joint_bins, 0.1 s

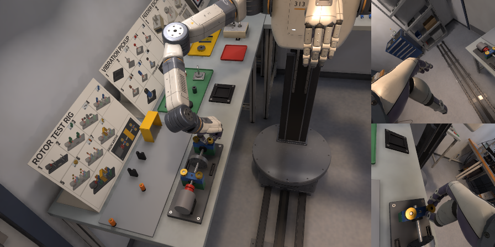R joints 86 43 -103 65 126 -95 -122, 534 -295 100, 0 0 -100, -78 63 0, 16, tips 15 29 124, 23 58 125, 7 60 125, -10 43 56, -22 42 51. L joints 108 12 -60 92 70 -115 70, 507 -7 487, 0 0 -100, -100 0 0, 96, tips 15 12 123, 21 -106 124, 4 -106 125, -13 -107 122, -28 -104 102. Torso joints 746. Base. Camera 1190 -36 948, -61 -32 -73, -30 94 -16

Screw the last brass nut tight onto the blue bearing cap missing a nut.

126 142 132 145 128 155 164 2 128 128 128 128 128 128 128 128 128 128 128 128 128 128 128 128 128 128 128 128 128 128 255 128 128 128 128 128 128 128 128 128 128 128 128 128 128 128 128 128 128 128
